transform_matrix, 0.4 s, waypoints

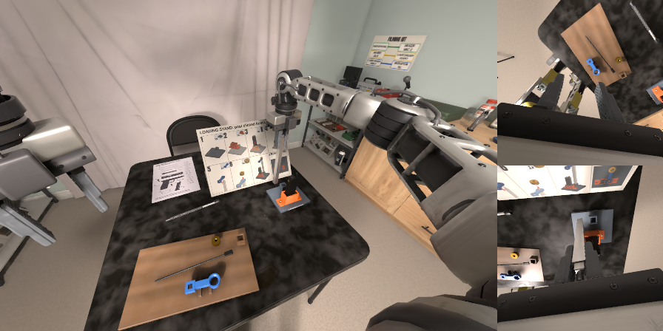R 573 -333 972, 0 1 -100, 15 -99 -1, 16. L 334 142 1089, 0 0 -100, 57 -82 0, 50. Base. Camera 121 -32 1284, 74 -29 -61, -36 -93 0
right matrix: 0.989 0.151 0.001 0.573 0.151 -0.989 0.006 -0.333 0.002 -0.006 -1.000 0.972; gripper: 0.016
left matrix: 0.822 0.569 0.000 0.334 0.569 -0.822 -0.001 0.142 -0.001 0.001 -1.000 1.089; gripper: 0.050
base: 0.000 0.000 0.000

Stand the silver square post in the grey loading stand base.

right matrix: 1.000 0.018 0.000 0.565 0.018 -1.000 0.004 -0.376 0.000 -0.004 -1.000 0.959; gripper: 0.001
